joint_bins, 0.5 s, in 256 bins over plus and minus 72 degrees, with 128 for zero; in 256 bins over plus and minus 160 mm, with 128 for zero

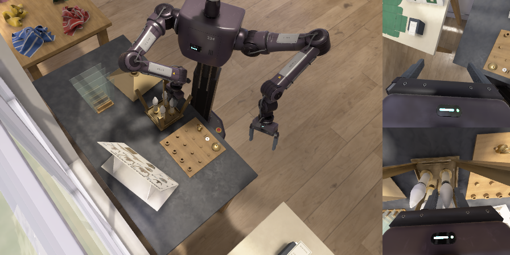R joints 83 14 -133 126 -64 -38 -131, 243 -113 146, 17 -9 -98, 48 88 1, 41. L joints -3 120 -6 126 -54 -7 110, 450 425 398, 41 22 -88, -27 -90 -35, 110. Torso joints 945. Base. Camera 1204 238 1725, -47 -10 -88, -33 94 7

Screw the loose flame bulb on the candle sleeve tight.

123 129 135 124 118 133 158 58 128 128 128 128 128 128 128 255 128 128 128 128
